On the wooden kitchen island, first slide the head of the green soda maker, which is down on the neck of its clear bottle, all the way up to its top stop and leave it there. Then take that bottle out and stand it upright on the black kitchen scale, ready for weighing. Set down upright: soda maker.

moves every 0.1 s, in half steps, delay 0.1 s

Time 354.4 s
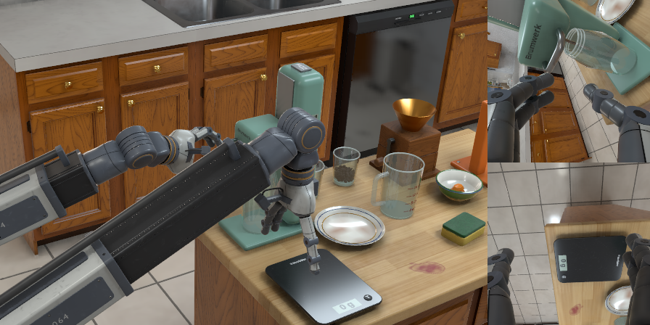C529 R531712551500600499448501585126t500425646i512574647m488574647e511661540 L491703622560540569497588452034t500526646i512475646m488475646e432687572

L504494500531524490500
L504494500529522491500
L503494503527522492500
L504496500527520492500
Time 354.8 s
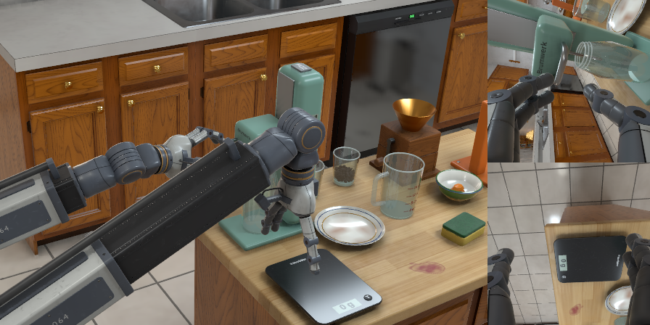C529 R531712551500600499448500585126t500425646i512574647m488574647e511661540 L493702623572521566496596473034t500526646i512475646m488475646e426696573

L503494501525518493500
L504496500520516495500
L503496503518512496500
L503498503514510496500
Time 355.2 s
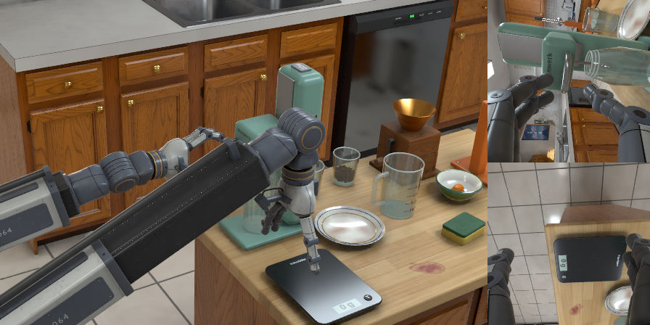C529 R531712551500600499448500585126t500425646i512574647m488574647e511661540 L494701623581508558498600490034t500526646i512475646m488475646e423702577

L503496501512508497500
L500496500508506499500
L499496498505504498500
hold
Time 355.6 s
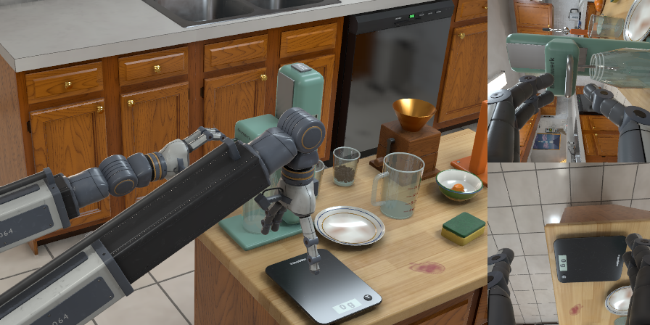C529 R531712551500600499448501585126t500425646i512574647m488574647e511661540 L495701623584501554499600499034t500526646i512475646m488475646e422704579

hold
hold
hold
L505498502
L514500507
